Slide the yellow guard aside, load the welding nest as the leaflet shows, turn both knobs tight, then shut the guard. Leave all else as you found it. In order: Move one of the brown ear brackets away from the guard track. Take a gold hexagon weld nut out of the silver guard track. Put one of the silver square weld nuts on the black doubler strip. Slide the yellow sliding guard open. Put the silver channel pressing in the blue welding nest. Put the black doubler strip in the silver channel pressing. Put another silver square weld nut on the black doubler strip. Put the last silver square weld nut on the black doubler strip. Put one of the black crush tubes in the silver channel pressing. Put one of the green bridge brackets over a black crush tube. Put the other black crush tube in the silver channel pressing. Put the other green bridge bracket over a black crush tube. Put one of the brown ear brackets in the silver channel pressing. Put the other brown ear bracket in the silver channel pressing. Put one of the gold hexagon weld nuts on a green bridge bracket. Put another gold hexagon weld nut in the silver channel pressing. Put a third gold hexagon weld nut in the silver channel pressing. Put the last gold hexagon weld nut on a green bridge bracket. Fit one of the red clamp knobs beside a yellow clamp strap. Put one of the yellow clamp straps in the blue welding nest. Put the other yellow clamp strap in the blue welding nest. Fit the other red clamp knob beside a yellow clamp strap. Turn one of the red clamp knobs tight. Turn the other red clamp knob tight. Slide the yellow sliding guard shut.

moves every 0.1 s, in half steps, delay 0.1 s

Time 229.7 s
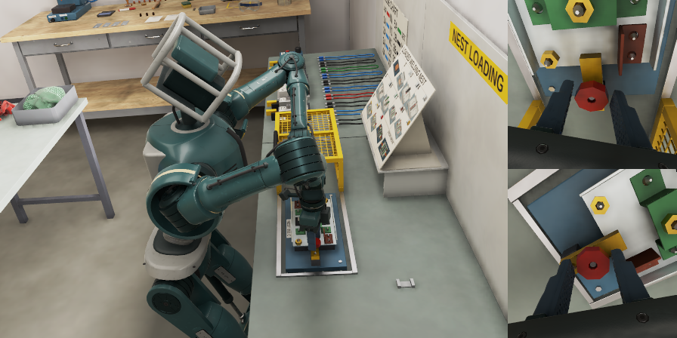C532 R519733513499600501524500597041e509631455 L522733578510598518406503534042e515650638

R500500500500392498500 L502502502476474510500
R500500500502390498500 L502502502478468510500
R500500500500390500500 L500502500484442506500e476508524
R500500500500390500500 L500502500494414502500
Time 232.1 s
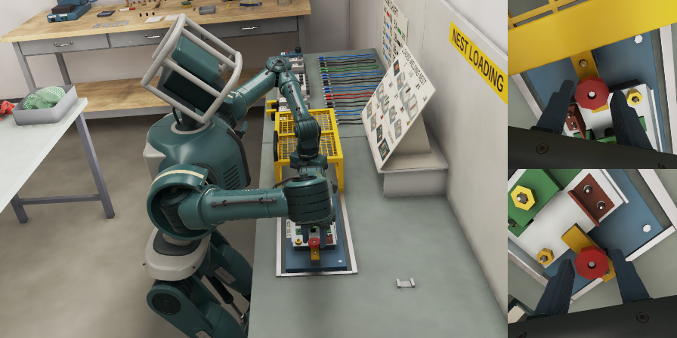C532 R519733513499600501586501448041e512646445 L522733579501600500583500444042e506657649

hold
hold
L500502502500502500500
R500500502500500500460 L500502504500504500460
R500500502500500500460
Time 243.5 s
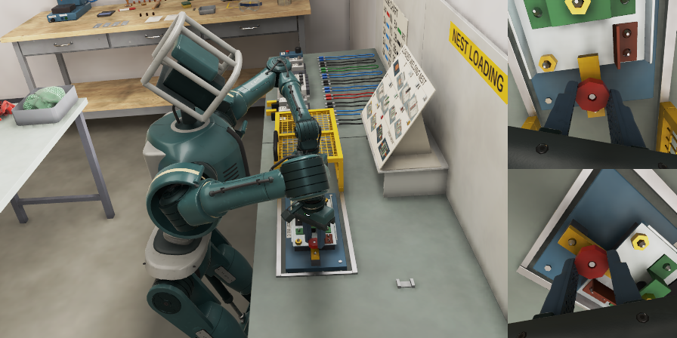C532 R519734513501600501433500574032e511636452 L522734579499600500413500549033e506656649

R494500498500608504500 L500500502500610500500e498496502
R494500498500610504500 L500500502500610500500
R494500500500610504500e498480514 L502500502500610500500
R494500500500610502500 L502498500500610500500
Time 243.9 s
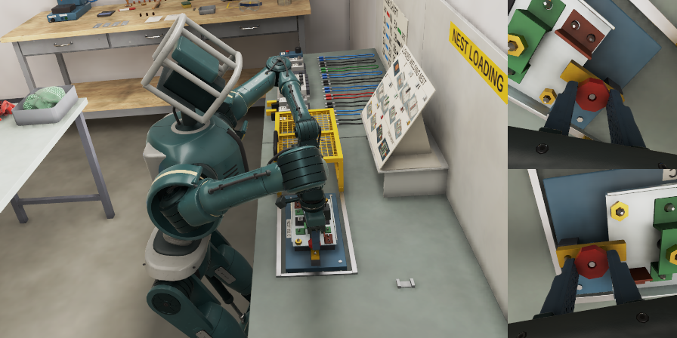C532 R519734513501600500494500600032e510633454 L522734579499600500464500593033e505656649

R496500500502610502500 L502498502500610500500
R496500500502610502500 L502498502498610500500e496496502
R496498500502608502500e492476522 L500498502500608500500
R496498502500602502500 L500498500500602500500
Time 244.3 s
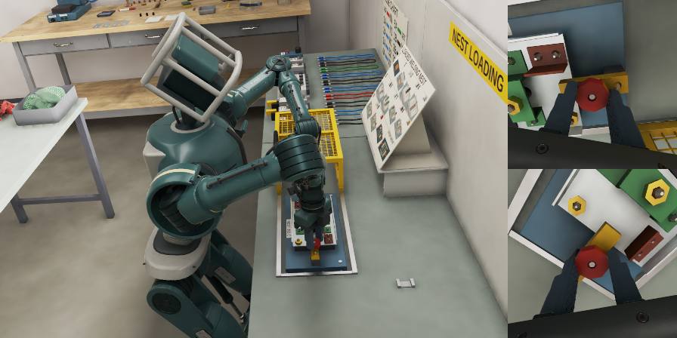C532 R519734513500600500574500567032e509629458 L522734579500600500550500587033e506655649

R496498502500566502500 L500498500498566500500
R496498502502526502500 L500498500500526500500
hold
hold
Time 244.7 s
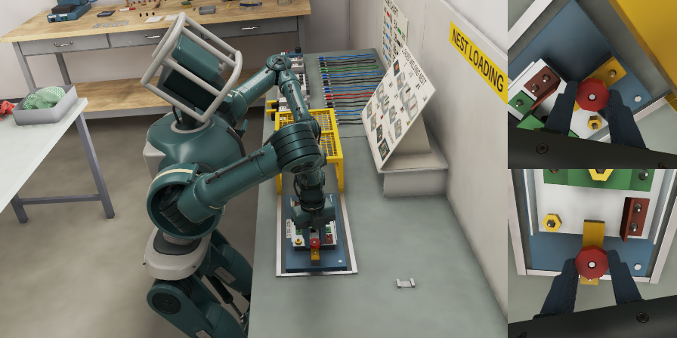C532 R519734513500600500597500525032e508625461 L522734579500600500584500554033e506655649

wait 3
L500496500
hold
hold
R498498502500500502514 L500496500500500500514
R498498502500500502509 L500496500500500500509
hold
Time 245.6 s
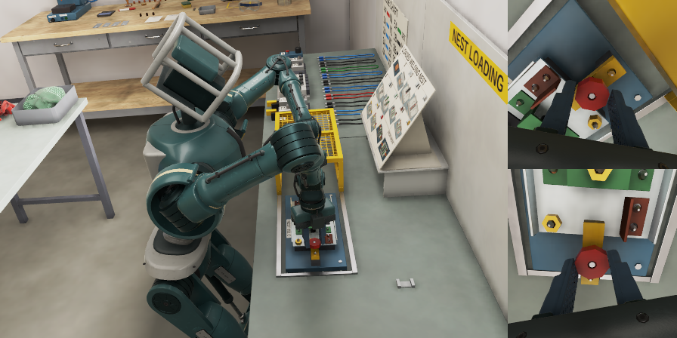C532 R519734513500600500597500524033e508625461 L522733579500600500584500554037e506655649

hold
R500500500502476500500 L500502500500476500500
R498500500502434500500 L498502500500436500500
R498500500500402500500 L498500500500404500500e498500502
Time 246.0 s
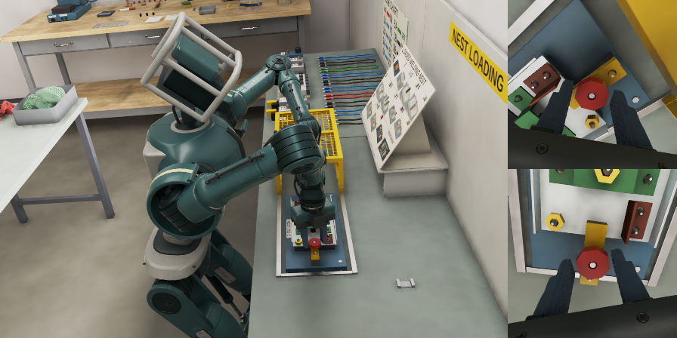C532 R518734513499600501595500530041e508626460 L522733580500600500581500558042e506655649

R500500500500392500500 L500500500500392500500
R500500500500390498500 L502500500500390500500
R500500500502390498500e506516484 L500500500500390500500e500502502
R500500500500390500500 L500500500500390500500
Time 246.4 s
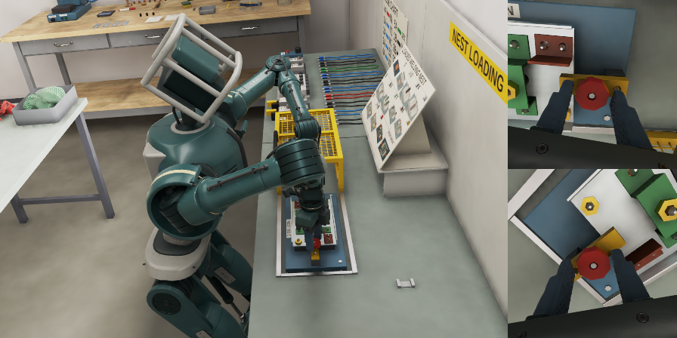C532 R518734513500600500542500591041e509631455 L522733579500600500512500599042e505656649

R500500500500392500500 L500500500500392500500
R500502500500392500500 L500502500500392502500e500502500
R500500500502390500500 L500500500500390500500
R500500500502390498500 L500498500500390500500
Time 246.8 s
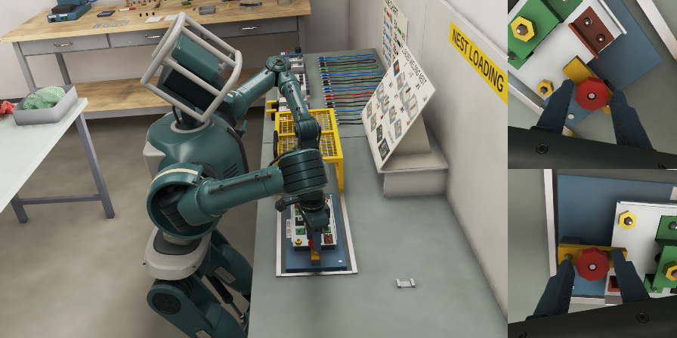C532 R518734513499600500466500594041e510635453 L522733579499600500439500579042e505656649

R500500500500390498500e502512492 L498498500500390500500e498502502
R500500500500390500500 L500498500500390500500
R500500500500390500500 L500500500500390500500
R500500500502392500500e502510492 L502500502500392502500e498502502
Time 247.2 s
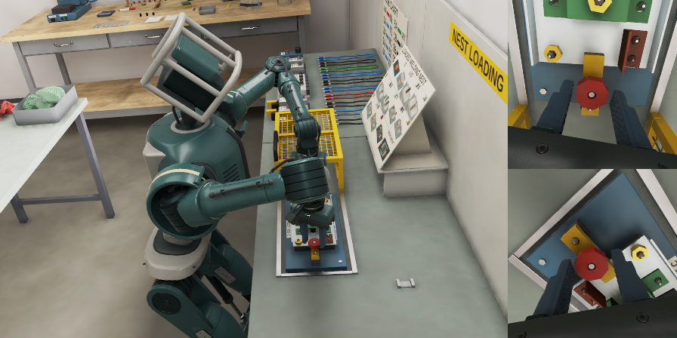C532 R518734513499600500409499542041e511638450 L522733579500600499401500512042e505657649

R500500500500392500500 L500500502500392502500
R500500500500392498500 L500500500500390500500
R500502500500390500500 L500502500500390500500e500502500
R500500500500390500500 L500500500500390500500
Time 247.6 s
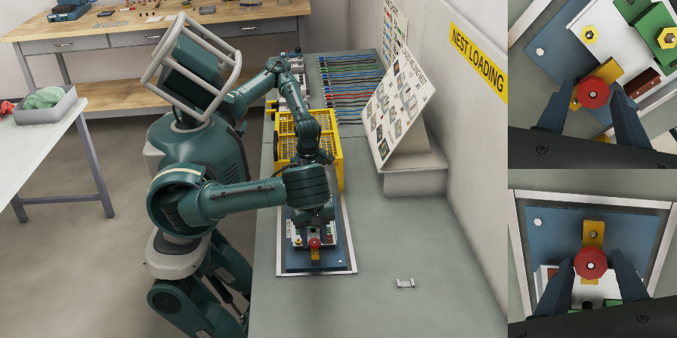C532 R518734513500600500406500466041e511641449 L522733579500600499421500438042e505658650

R500500500500390500500 L500500500500390500500
R498500500502390500500e498506494 L500500500500392500500e500502500
R500500500502390500500 L500500500500392500500
R500498500500392500500 L500500498500390500500
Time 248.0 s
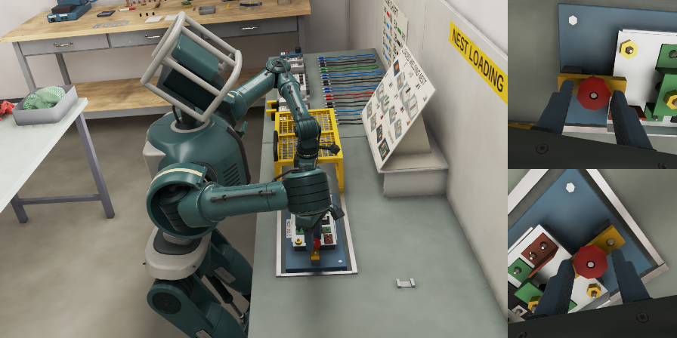C532 R518734513499600501458500409041e512643447 L522733579500600500488500401042e505658650

R502498500500392498500 L498500500500390500500e500502500
R502500498500390498500 L500500500500390500500
R500500498500390500500e500506496 L500500500500392500500
R500500500500390500500 L500500500500392500500
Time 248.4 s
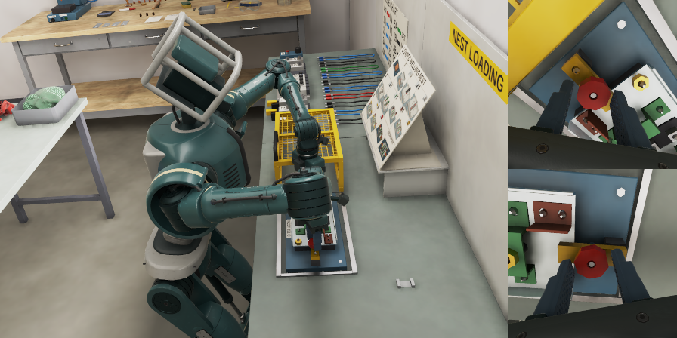C532 R518734513500600501525501403041e512645446 L522733579501600500554500416042e505659650

R500500502500392500500 L500500500498390500500e498502500
R500502502500414500500 L500502500498414500500
R500502500500456500500 L500502500500456500500
R500502500 L500502500
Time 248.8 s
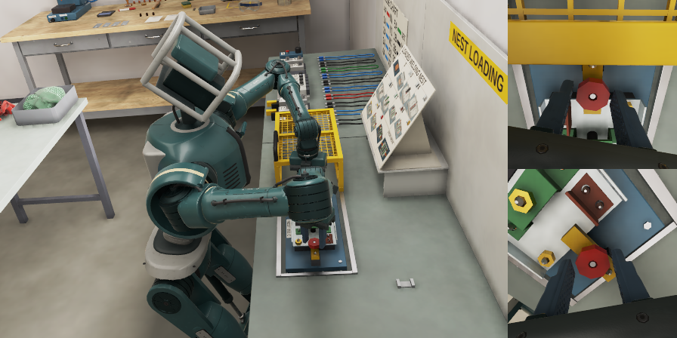C532 R518734513500600500585501448041e512646446 L522733580500600500597499476042e504659650

hold
R500500500500500500500 L500500500500500500500
R500500500500500500460 L500500500500500500460
R500500500500500500460 L500500500500500500460
R500500500500500500460 L500500500500500500460
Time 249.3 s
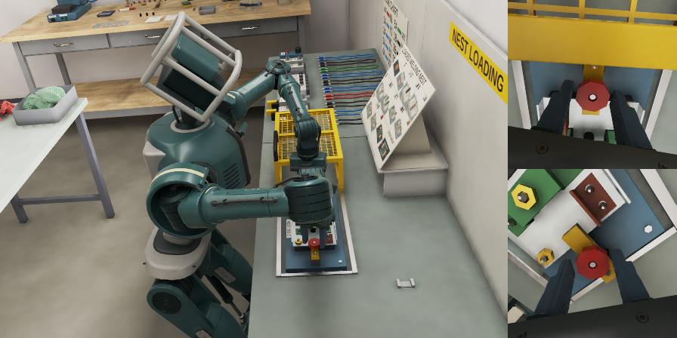C532 R518734513499600500586501449041e512646445 L522733580500600500598500478041e505659650

hold
hold
R500500500500500500465
hold
